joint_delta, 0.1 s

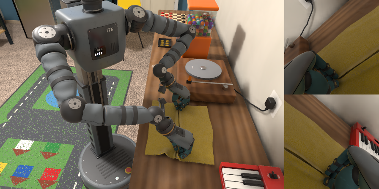R joints 66 12 -92 75 48 -41 33, 502 89 16, 2 3 -100, 72 69 4, 2, tips 15 28 124, 21 45 124, 5 45 124, -12 47 122, -28 49 109. L joints 54 63 -99 133 15 -95 125, 336 257 17, 3 2 -100, -73 -68 -4, 0, tips 16 -35 124, 22 -50 126, 5 -50 126, -12 -47 122, -28 -49 109. Torso joints 742. Camera 773 -328 697, -60 48 -65, 62 78 1

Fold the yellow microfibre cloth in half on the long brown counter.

R496498498495497503500498t506546477i497478487m500489493r500500500l500500500 L498499498495500503500499t506454473i495528485m500515492r500500500l500499500
